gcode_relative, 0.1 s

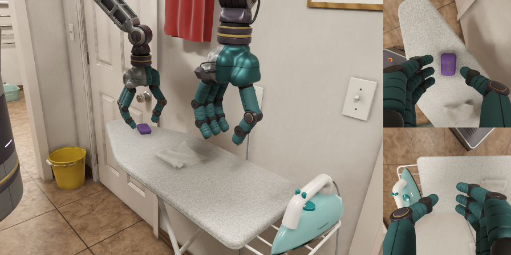R 691 188 1100, 1 1 -100, -70 71 0, 50, tips 0 -40 232, 37 38 235, 0 38 234, -37 38 234. L 372 649 944, 0 0 -100, 90 43 0, 74, tips 0 52 232, 37 -50 234, 0 -50 234, -37 -50 234. Camera 611 -591 1427, -2 92 -38, 100 4 4

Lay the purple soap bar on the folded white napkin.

T1 G91 G1 X0.0 Y0.1 Z0.0 A0.0 B0.0 C0.0 S50.0
T2 G91 G1 X0.7 Y1.0 Z-5.7 A0.0 B0.0 C-0.8 S70.2
